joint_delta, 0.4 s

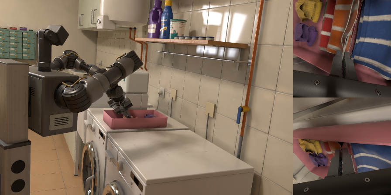R joints 117 -3 -122 100 -64 -13 125, 597 -36 915, 57 -6 -82, -75 38 -54, 4. L joints 111 22 -122 93 -34 2 -134, 657 86 916, 40 -40 -83, -75 38 -55, 4. Torso joints 637. Base. Camera -613 -1307 1375, 72 67 -18, 69 -72 8

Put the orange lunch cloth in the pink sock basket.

R494499505507499500510496 L500504497515495494504499 B500500500
